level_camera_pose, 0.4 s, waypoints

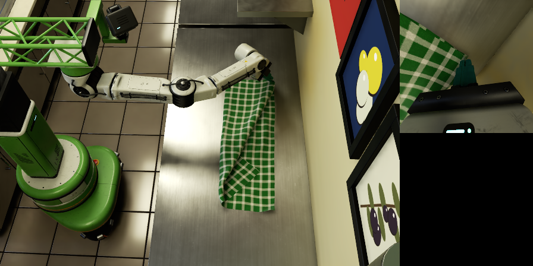R 251 1394 1190, 52 84 14, 58 -47 66, 2. Camera 2339, -4 84 54, 100 5 0
R563848547552584514558453566002

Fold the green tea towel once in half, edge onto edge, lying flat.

R564852547552584515557452566000
